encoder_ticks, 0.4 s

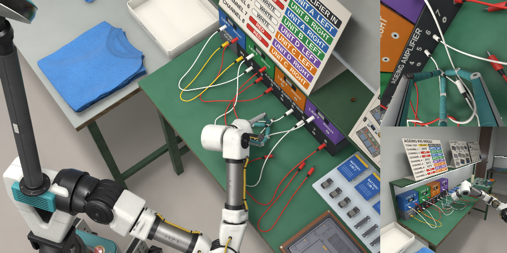R joints -6 70 56 120 -124 88 37, 571 -572 12, 63 -36 -69, -60 35 -72, 11, tips 0 -14 200, 11 4 199, -9 4 199. Torso joints 121. Base. Camera -341 -786 1829, 41 22 -89, 33 -94 -9
1978,2848,2686,3412,642,3045,2464,11,0,-14,200,11,4,199,-9,4,199,121,0,0,2048

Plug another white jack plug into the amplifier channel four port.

1978,2850,2679,3407,641,3039,2465,17,0,-14,200,12,9,200,-14,10,201,120,0,0,2048
